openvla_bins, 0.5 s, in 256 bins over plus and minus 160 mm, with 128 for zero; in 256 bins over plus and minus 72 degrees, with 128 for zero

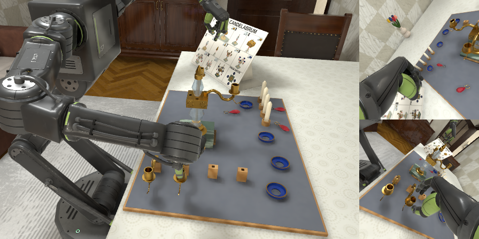R 4 112 704, 1 73 68, 14 -67 73, 41, tips 14 19 125, 24 75 126, 6 75 125, -10 40 66, -21 39 60. L 142 -324 1117, -1 84 54, -84 -31 45, 0, tips 21 -44 80, 17 -48 124, 6 -43 74, -10 -40 66, -22 -39 60. Base. Camera 616, 1 -84 -54

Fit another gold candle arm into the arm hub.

127 142 141 128 128 128 97 128 129 128 128 127 128 128 127 128 128 128 128 128 128 128 128 128 128 128 128 128 0 128 128 128 128 128 128 128 128 128 128 128 128 128 128 128 128 128 128
